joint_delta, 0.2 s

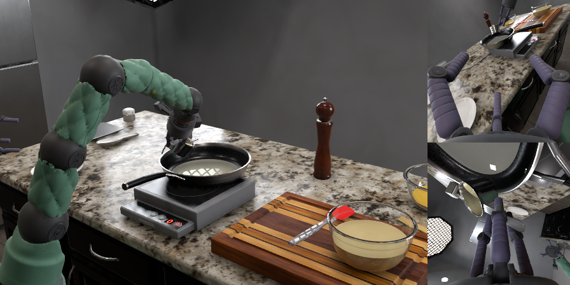R joints 42 2 4 99 33 46 31, 491 -495 218, 64 22 -74, -77 22 -60, 27. L joints 6 21 22 87 67 80 59, 535 17 251, -3 -100 -7, -99 2 14, 102. Torso joints 206. Camera -1085 -531 784, 94 -5 -34, -7 -100 -3

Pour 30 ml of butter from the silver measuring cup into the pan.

R501499500501502499497473
